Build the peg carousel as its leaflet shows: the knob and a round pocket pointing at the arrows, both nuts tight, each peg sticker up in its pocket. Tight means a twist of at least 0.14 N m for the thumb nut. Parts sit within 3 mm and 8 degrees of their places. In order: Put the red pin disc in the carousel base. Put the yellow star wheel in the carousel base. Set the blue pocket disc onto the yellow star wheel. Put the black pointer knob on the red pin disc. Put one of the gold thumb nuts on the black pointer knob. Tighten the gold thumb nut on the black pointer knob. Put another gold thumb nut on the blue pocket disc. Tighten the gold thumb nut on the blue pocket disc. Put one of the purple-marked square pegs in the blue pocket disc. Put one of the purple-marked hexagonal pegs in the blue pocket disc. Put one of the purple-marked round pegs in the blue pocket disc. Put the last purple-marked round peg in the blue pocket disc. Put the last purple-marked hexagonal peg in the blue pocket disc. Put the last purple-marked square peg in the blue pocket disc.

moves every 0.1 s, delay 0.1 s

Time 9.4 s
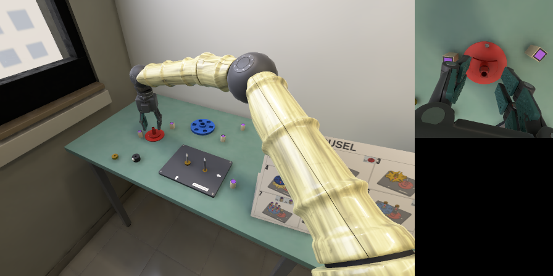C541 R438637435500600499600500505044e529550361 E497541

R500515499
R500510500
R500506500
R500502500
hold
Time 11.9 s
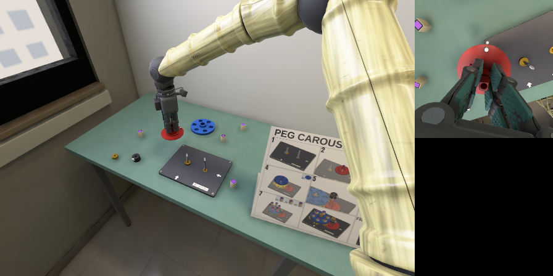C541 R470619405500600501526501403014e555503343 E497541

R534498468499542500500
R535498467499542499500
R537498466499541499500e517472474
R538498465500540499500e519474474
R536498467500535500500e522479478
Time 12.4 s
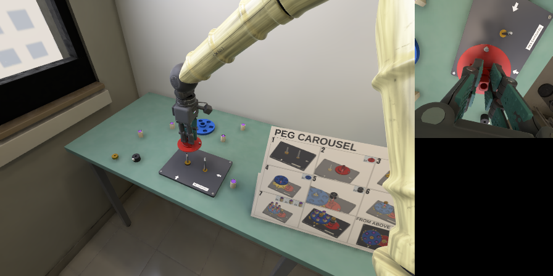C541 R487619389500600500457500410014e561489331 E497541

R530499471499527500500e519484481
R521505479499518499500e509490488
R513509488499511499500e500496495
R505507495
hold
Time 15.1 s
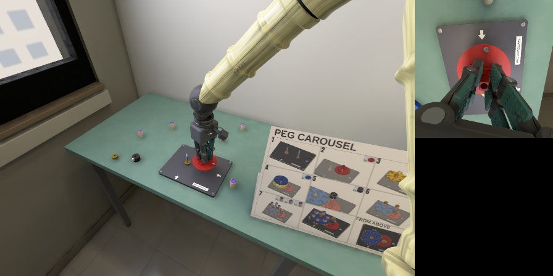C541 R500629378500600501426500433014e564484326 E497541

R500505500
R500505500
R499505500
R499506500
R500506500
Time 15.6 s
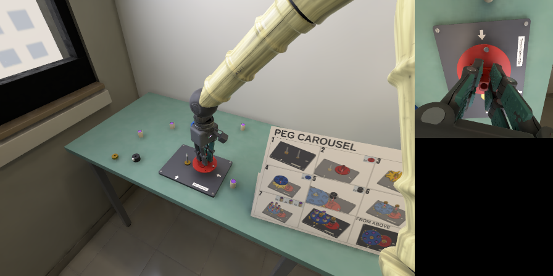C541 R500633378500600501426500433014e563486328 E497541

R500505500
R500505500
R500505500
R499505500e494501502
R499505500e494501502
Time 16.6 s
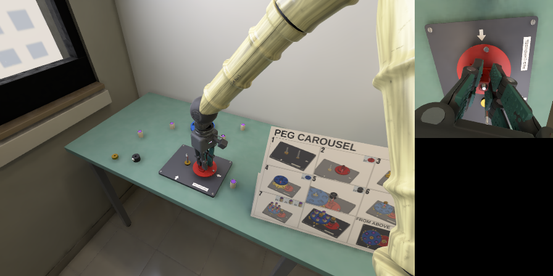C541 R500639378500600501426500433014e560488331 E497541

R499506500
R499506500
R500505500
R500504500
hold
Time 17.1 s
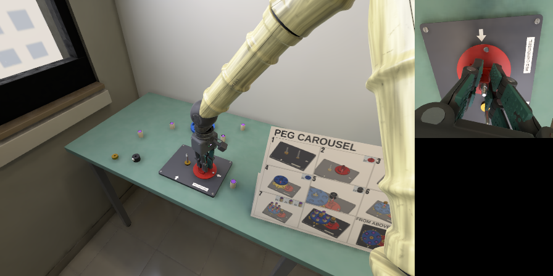C541 R500642378500600501426500433014e559490332 E497541

hold
R500500500 B500500500
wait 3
R500500500500500500510
hold
R500500500500500500514
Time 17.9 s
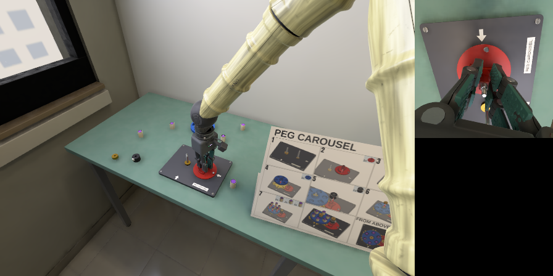C541 R500642378500600501426500433021e559490332 E497541

hold
R499495500
R499485500
R499475500500500499500
R500470499499499499500
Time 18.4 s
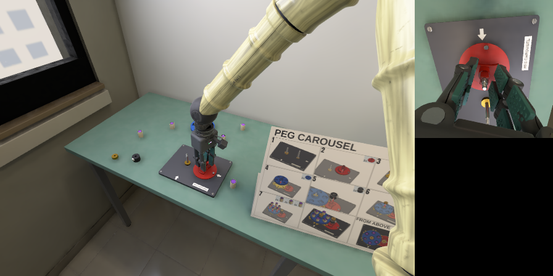C541 R500638378500600501426500433029e560489331 E497541

R502470501500499500540e515487486
R509476504500499500540e516490488
R519483506500498500538e522495492
R532490510499498500500e531500496
R543496514499497500500e537503497
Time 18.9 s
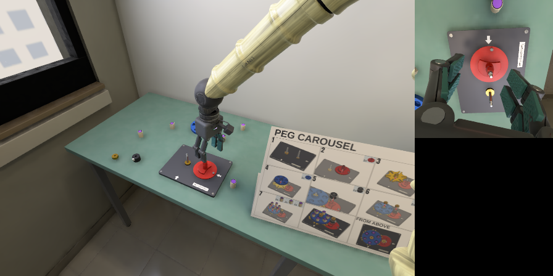C541 R508625381500600500428500430070e573483324 E497541

R551499518500496500500e542507497
R556501518500496500500e544509497
R557501519500495500500e545511496
R557501519500495499500
R557501519500495499500
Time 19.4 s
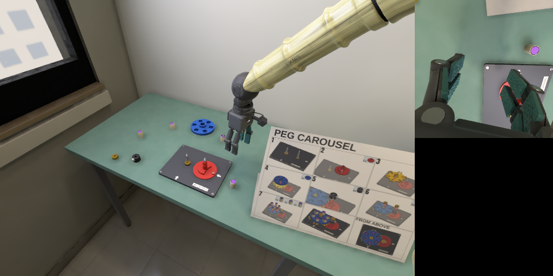C541 R538625391500600500434500425070e597489322 E497541

R556501519500494499500e540514493
R557503519501494499500e537514492
R556504519501495500500e536516493
R556507519500496500500e534518494
R555510519500496499500
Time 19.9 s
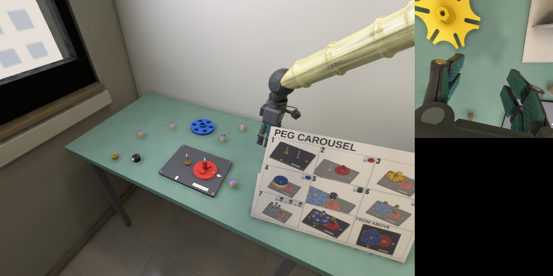C541 R569627401499600500442500418070e619498318 E497541

R552513517500496499500
R545512515501496499500
R535512512
R523514508500499499500e507511504
R511517504500499499500e500508507
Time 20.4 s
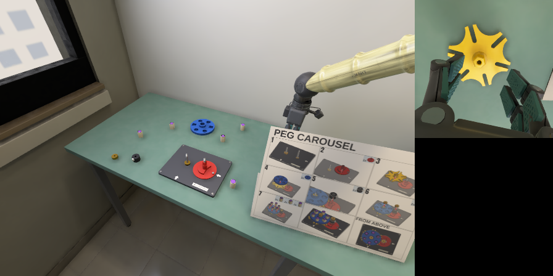C541 R590633408500600500446500416070e630507317 E497541

R502516501e498506507
R499509500e499504504
Re499500501
R499499500
hold
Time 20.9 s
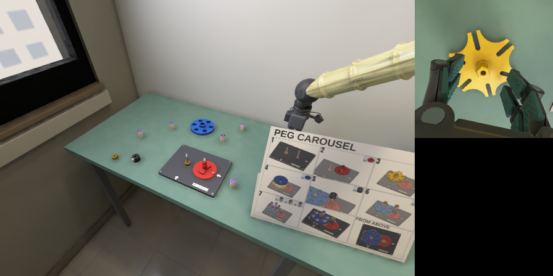C541 R592638408501600500447501415070e630510319 E497541

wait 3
R499499500
hold
hold
R500506500500500500475
R500513501500499500500
R500516501
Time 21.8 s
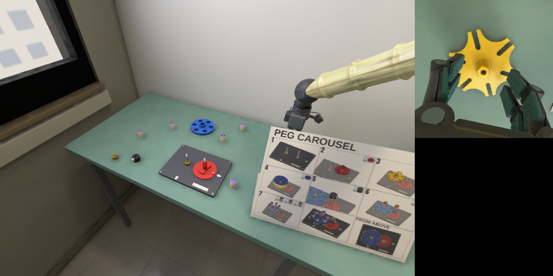C541 R592640409501600500447501415070e630511321 E497541

R500514500
R500509500
R499505500
hold
hold
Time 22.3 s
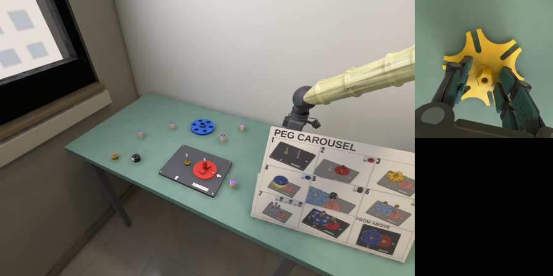C541 R592646409501600500448501415045e630514323 E497541

R500500499500500500465
hold
hold
hold
hold
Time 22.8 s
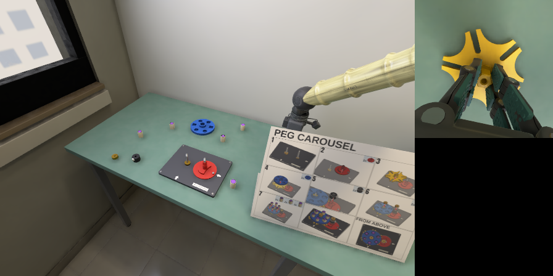C541 R592646409501600500448500415019e630514323 E497541

hold
R500487500
R499475500e500487490
R495471499e498485490
R488474497e496487492
R476477496e490485496
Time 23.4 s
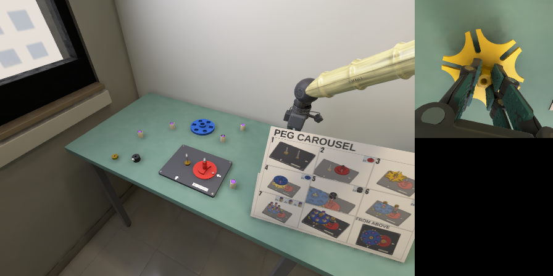C541 R590635408500600501448501415019e630508319 E497541

R465478493500499500500e483483499
R453479490e477481502
R445479489500499500500e473481504
R442482488e470482506
R441486488499499501500e468484507
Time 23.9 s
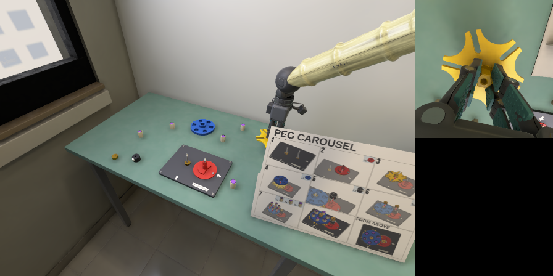C541 R568625404501600501449501414019e620500319 E497541

R439490488500498501500
R439492488
R439496487500499500500
R439498488e460492512
R439499488500498501500e457493512
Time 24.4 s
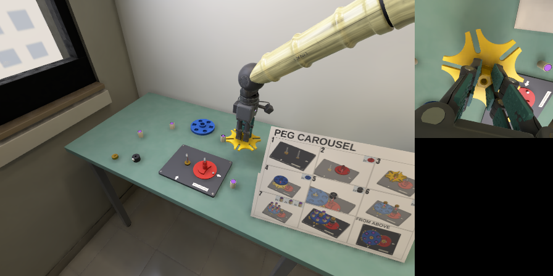C541 R535621398501600501451501413019e601492324 E497541

R438499488e458495510
R439499488500498501500e458497510
R440499488e458498509
R441498488500499500500e458499507
R444498489e460501506
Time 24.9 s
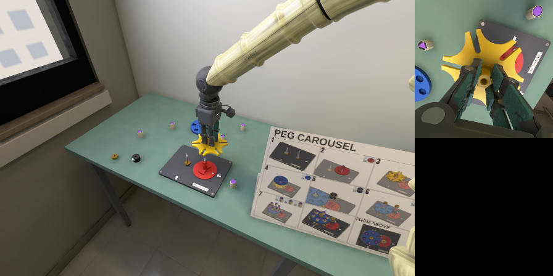C541 R501621391501600501454501411019e576489330 E497541

R453500490500499501500e466502505
R464503493
R479510496
R491515498
R498510499
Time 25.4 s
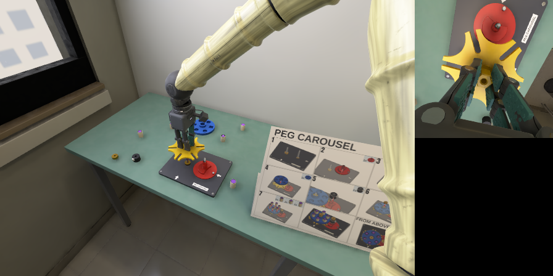C541 R482624387500600500455501411018e560491333 E497541

R500503500
hold
hold
R500500500
R500501499
R500502499
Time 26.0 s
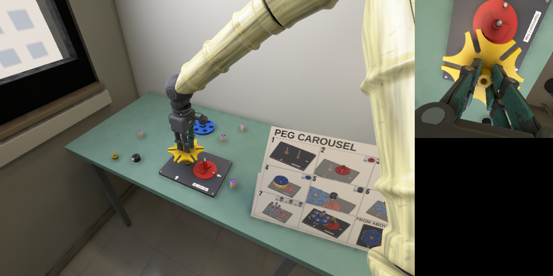C541 R482625387500600500455500411018e559492334 E497541

R501502500
R501503500
R501504500
R500505499
R500505499
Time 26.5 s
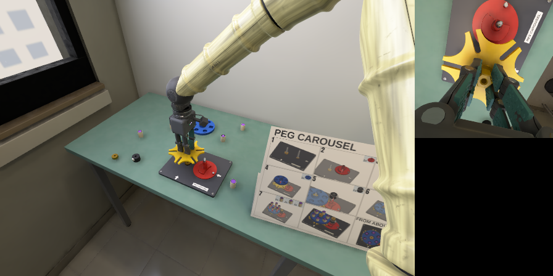C541 R482627387500600500455500411018e558493335 E497541

R500505500
R500504500
R500505500
R500505500
R499505500
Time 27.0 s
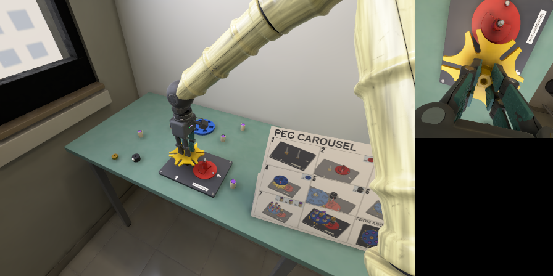C541 R482630387500600500455500411018e558494336 E497541

R499505500
R500505499
R500505499e496501501
R500505500e495501501
R500505500
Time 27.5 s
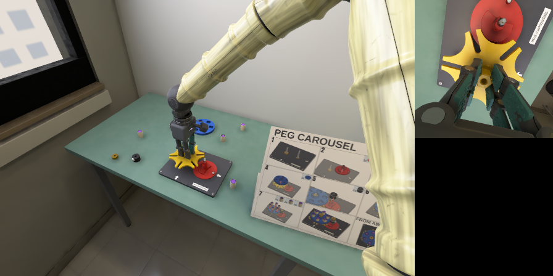C541 R482634387500600500455500411018e556495337 E497541

R500505500
R500505500
R500505500
R500505500
R500505500
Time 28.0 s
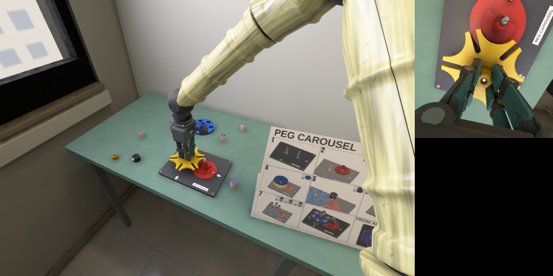C541 R482637387500600500455500411018e555497339 E497541

R500505500
R500505500
R500506500
R500506500
R500505500
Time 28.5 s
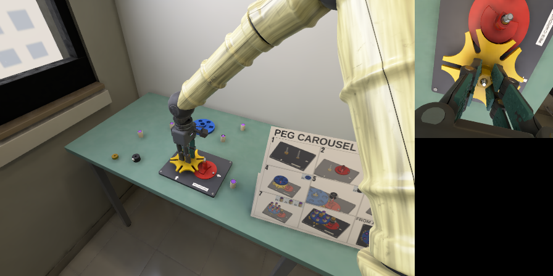C541 R482640387500600500455500411018e554498340 E497541

R500505500
R500505500
R500504500
R500502500
hold
hold
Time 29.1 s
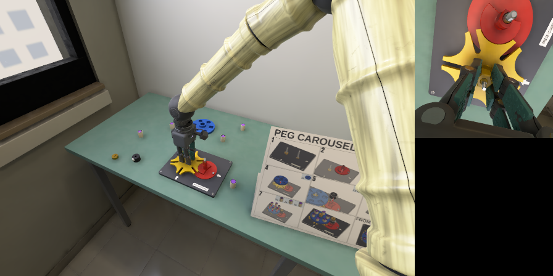C541 R482642387500600500455500411018e554500341 E497541

R500500500
hold
hold
hold
R500500500500500500515
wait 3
R499496500
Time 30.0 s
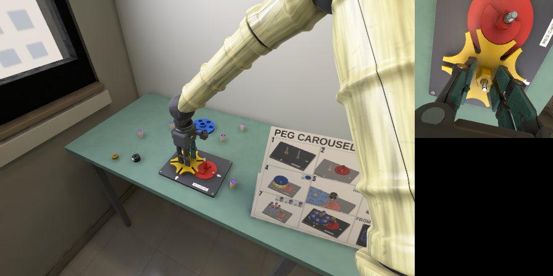C541 R482642387500600500455500411034e554500341 E497541

R499485500
R500476500500500500540
R501472501500500499540
R502474507500500500539e509491493
R504479519e510499499
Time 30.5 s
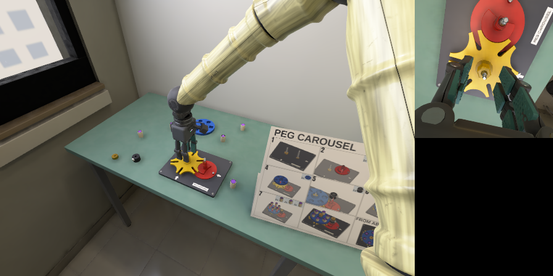C541 R482633387500600501455501411057e557496338 E497541

R507485533499500500500e510508507
R510491546e509517513
R512494555e508522517
R513497558e505526519
R513499560e501529520
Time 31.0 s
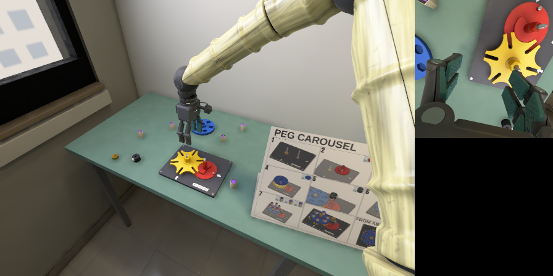C541 R486625407500600499455499411076e562501342 E497541

R513504560e498533520
R513509559e495535521
R512514555e492537521
R510518548e490537519
R508520538
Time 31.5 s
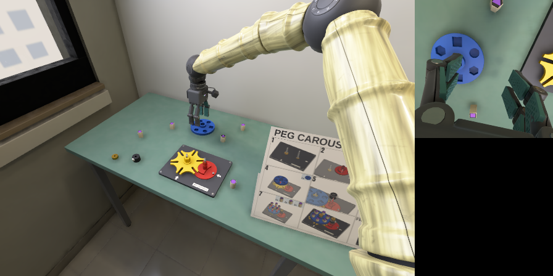C541 R494628438500600499455499411076e561520353 E497541

R505519526
R503520512
R500518503
R499510500
R499503500
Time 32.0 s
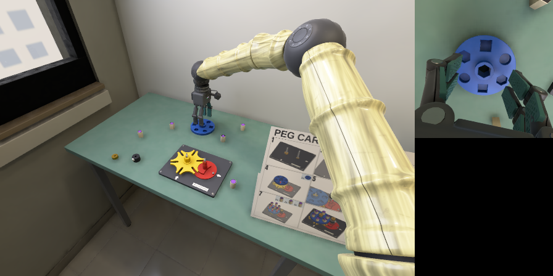C541 R497638450500600499455499411076e558533359 E497541

hold
hold
R500506499500500500484
R500511499
R500513499
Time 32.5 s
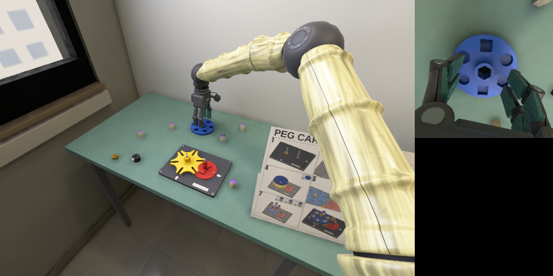C541 R497641450500600500455500411063e558534359 E497541

R500510500
R500507499
R500504500
R500502500
R500501500
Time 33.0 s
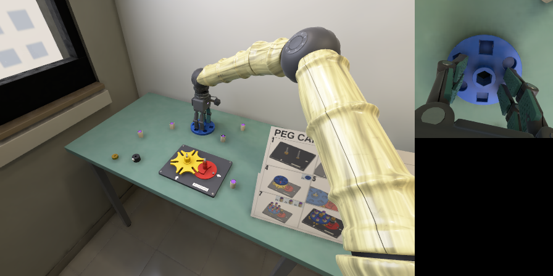C541 R497645450500600500455500411060e558537360 E497541

R500500499500500500465
hold
hold
hold
hold
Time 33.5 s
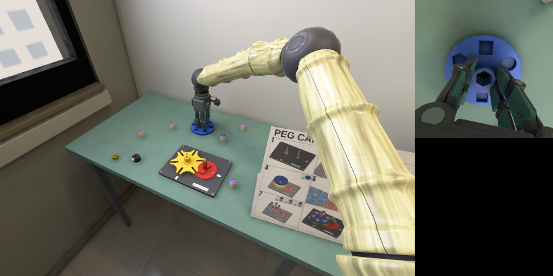C541 R497645450500600500455500411033e558537360 E497541

hold
R500489500e497492497
R500477500
R498470497501502500500
R497471492500504500500
R496472482500507500500
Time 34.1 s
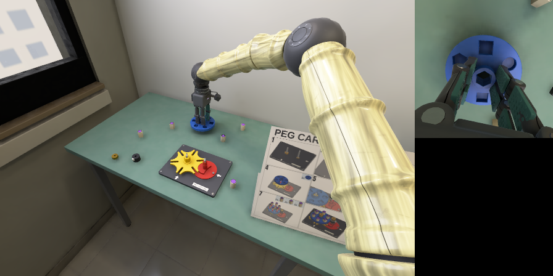C541 R497637450500600500454500411033e558531358 E497541

R494471471500510500500
R492472462500513499500
R490475458499514500500e499460479
R489483456499515500500e498463479
R489488453499517500500e507472482
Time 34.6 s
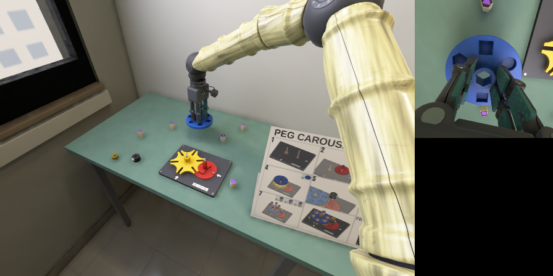C541 R493623434500600501437501422033e560513349 E497541

R488493447499519500500e506473481
R488496444499519500500e497469478
R487497443499518500500e491469476
R487498445499517500500e499477481
R489499452499514500500e500483486
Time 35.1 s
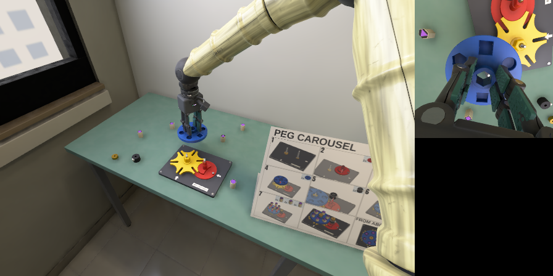C541 R486620403500600501413500450033e560493336 E497541

R492502461499511500500e495486488
R493508473499508500500
R495515485500505500500
R498520494
R500521499500501500500
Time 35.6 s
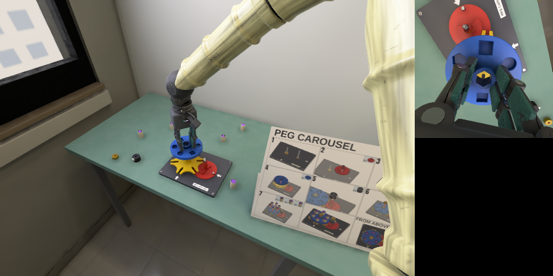C541 R482624388500600500406500465033e557489332 E497541

R500513500
hold
R500499499500500500500
hold
R500500500
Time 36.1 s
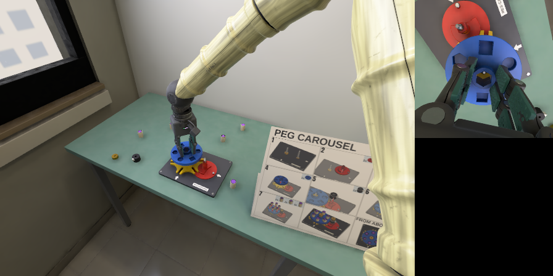C541 R482629387500600500406500466033e554492334 E497541

hold
hold
R500500500
hold
hold
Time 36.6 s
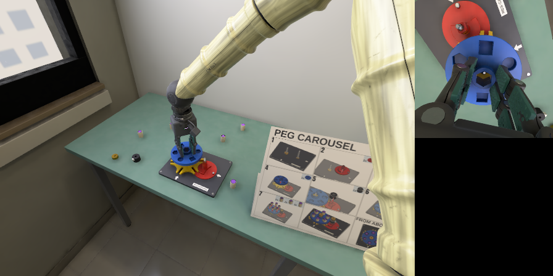C541 R482630387500600500406500466033e554492334 E497541

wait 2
R500500499
R500502499
R500502499
R499502499
R499503499
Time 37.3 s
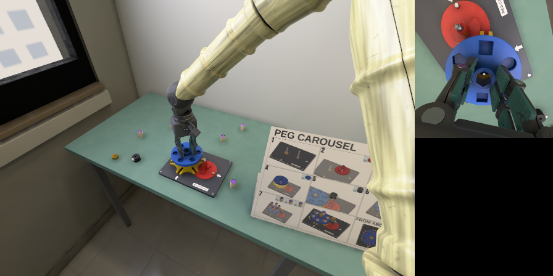C541 R482631387500600500406500466033e554492335 E497541

R500504499
R500505500
R500505500
R500504500
R500504500
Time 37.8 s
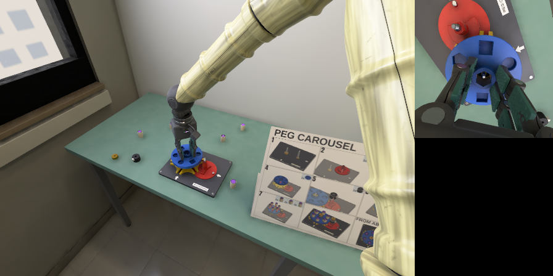C541 R482634387500600500406500466033e553494336 E497541

R500504500
R499505500
R499505499
R500505499
R500504500
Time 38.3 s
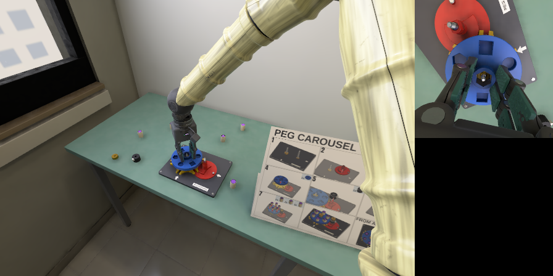C541 R482637387500600500406500466033e552495337 E497541

R500504500
R500504500
R500504500e496501500
R500502500e497500500
Re499500500
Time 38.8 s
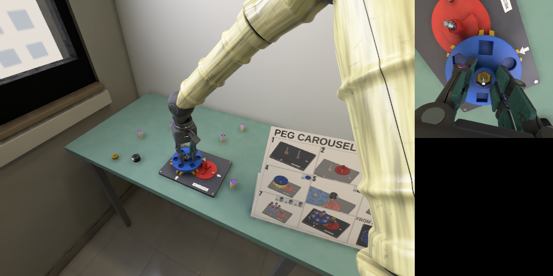C541 R482638387500600500406500465033e551496338 E497541

hold
hold
R500501500500500500515
hold
hold
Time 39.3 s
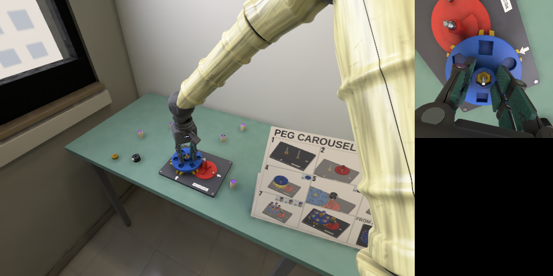C541 R482639387500600500406500466043e551496338 E497541

hold
R500493499
R500481500500499500500
R496474501500495500513
R489476501500488500500
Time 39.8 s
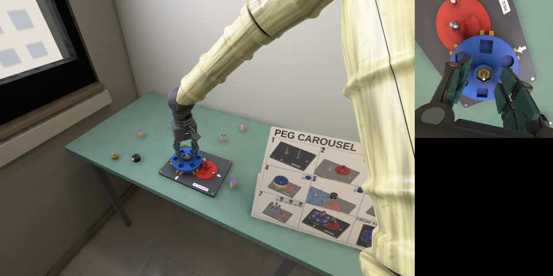C541 R482634387500600500407500464048e553494336 E497541

R478482503500480500500e499503503
R467487505500472500500e493511509
R459491505500465500500e491519515
R457494506500460500500e490525519
R457496507500458500500e488528520
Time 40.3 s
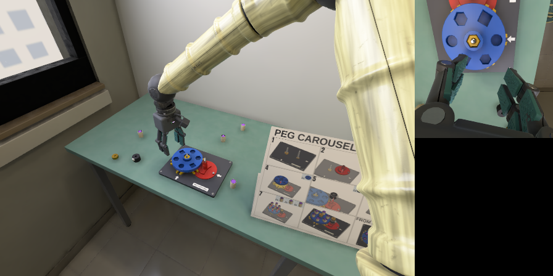C541 R464625389501600500442501419061e551501341 E497541

R458498506500458501500e486529519
R459501505500459501500e484529517
R460504505500460501500e481530516
R460508505500461501500e478531516
R460512505500463500500
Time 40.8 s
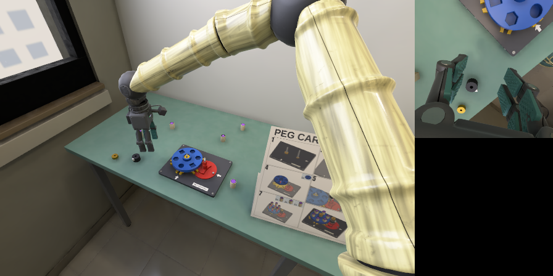C541 R444625392500600500508500400061e544513349 E497541

R463515505500467500500
R468518504500473501500
R478520503501480501500
R489522501501488501500
R497517500501495501500
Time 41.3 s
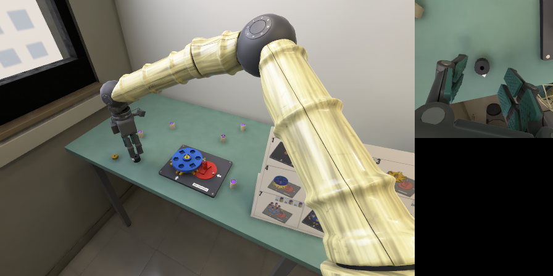C541 R427636395500600500557500418061e531532356 E497541

R500508499
R500501500500500500500
hold
hold
R500509499500499500483
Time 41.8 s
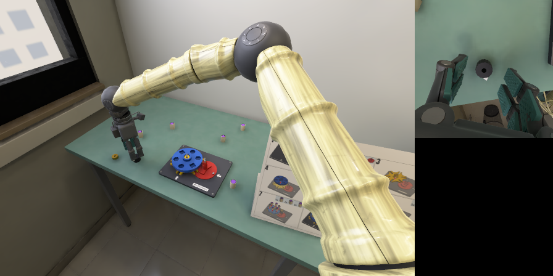C541 R427639395500600500557500418061e531534356 E497541

R500517499500498500500
R500520499500498500500e495509502
R500517500
R500512499
R500508500
